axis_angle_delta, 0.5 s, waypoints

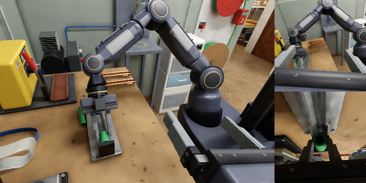R 531 -90 71, 0 64 -77, -100 1 0, 30. L 392 120 301, -12 -99 -11, -96 14 -23, 110. Camera 567 251 492, -31 -75 -59, -94 33 7

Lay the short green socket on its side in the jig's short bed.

right position: -0.1 0.1 -2.0; rotation: -0.27 -0.61 0.74 0.6; gripper: 4.5
left position: 0.0 0.0 0.0
